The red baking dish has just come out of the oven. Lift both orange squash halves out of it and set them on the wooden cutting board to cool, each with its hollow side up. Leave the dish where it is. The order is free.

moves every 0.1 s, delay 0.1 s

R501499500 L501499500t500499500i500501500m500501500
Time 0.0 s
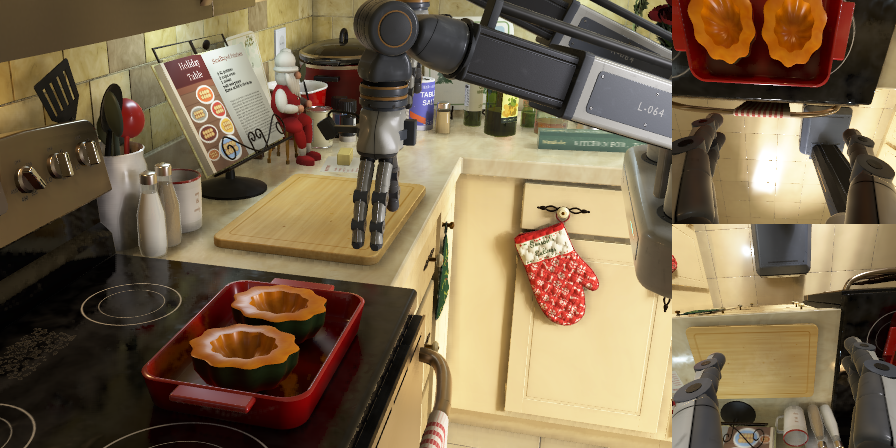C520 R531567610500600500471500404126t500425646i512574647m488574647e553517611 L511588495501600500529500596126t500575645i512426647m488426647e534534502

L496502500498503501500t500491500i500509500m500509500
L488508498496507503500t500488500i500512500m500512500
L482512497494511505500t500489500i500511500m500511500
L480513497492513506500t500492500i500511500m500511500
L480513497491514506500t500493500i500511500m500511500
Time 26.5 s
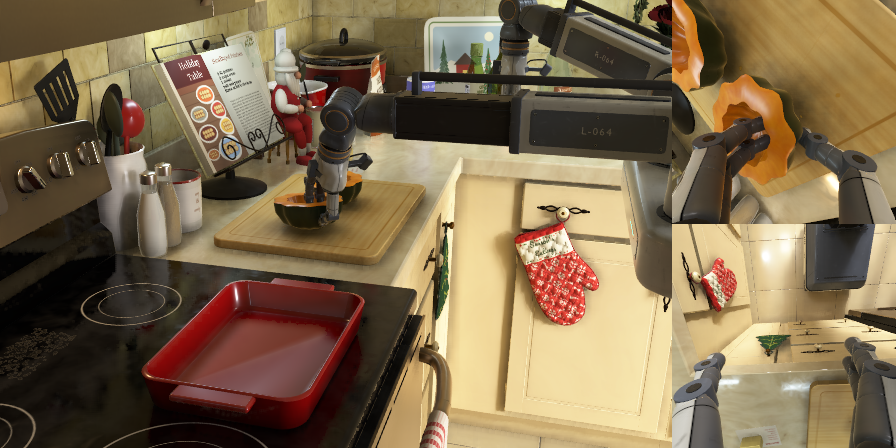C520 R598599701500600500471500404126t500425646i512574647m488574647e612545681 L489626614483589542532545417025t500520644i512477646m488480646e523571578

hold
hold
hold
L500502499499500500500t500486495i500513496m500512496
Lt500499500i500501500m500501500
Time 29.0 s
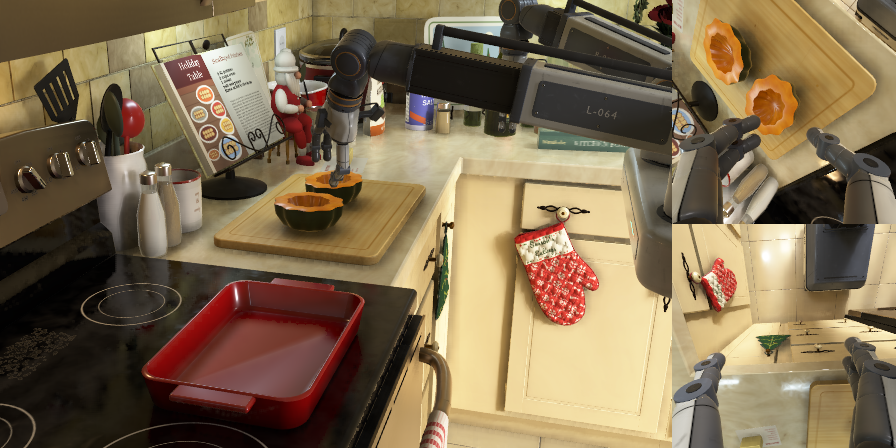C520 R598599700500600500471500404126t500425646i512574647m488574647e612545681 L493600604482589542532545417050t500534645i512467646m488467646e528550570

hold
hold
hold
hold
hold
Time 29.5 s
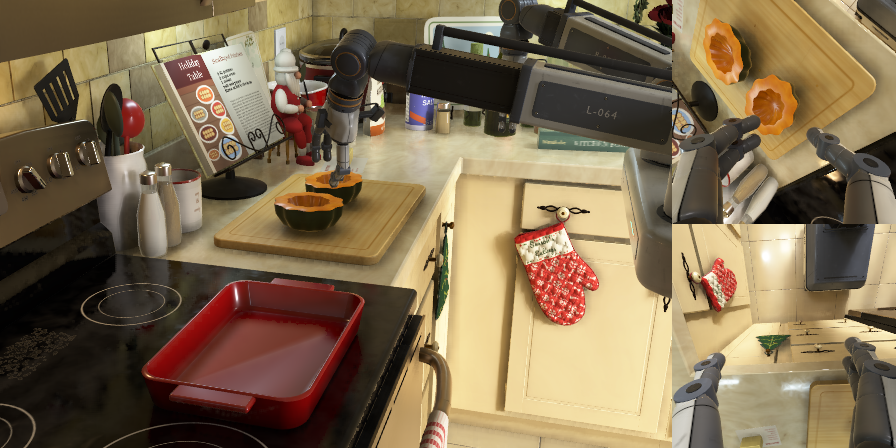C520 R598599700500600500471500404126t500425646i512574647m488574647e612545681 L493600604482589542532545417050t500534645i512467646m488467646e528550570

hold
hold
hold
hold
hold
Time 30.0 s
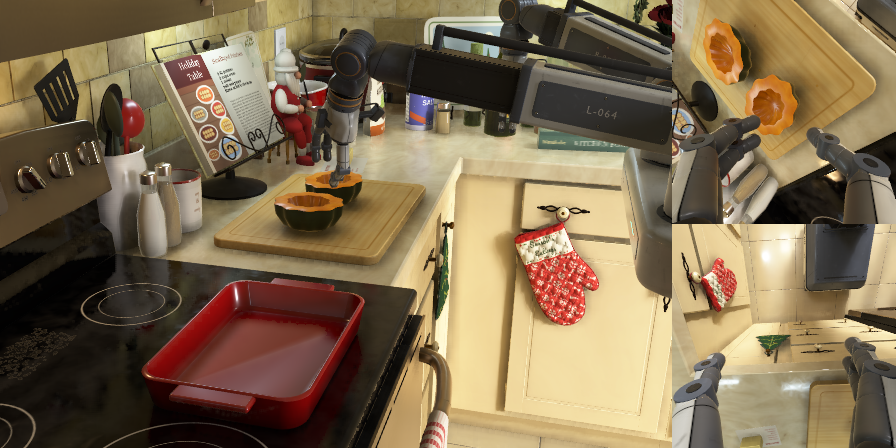C520 R598599700500600500471500404126t500425646i512574647m488574647e612545681 L493600604482589542532545417050t500534645i512467646m488467646e528550570

hold
hold
hold
hold
hold
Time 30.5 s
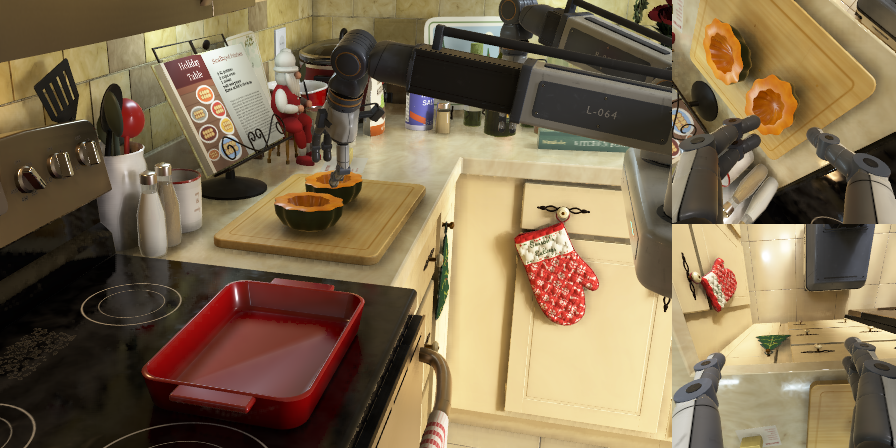C520 R598599700500600500471500404126t500425646i512574647m488574647e612545681 L493600604482589542532545417050t500534645i512467646m488467646e528550570

done
